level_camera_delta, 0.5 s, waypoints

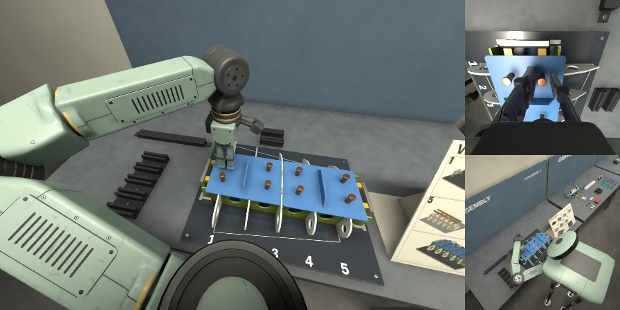R -14 384 327, 0 100 0, 20 0 98, 28. Base. Head 0 49. Camera 481, 0 75 66, 100 0 0

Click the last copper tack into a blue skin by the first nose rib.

R488470503499500500500 B500500500
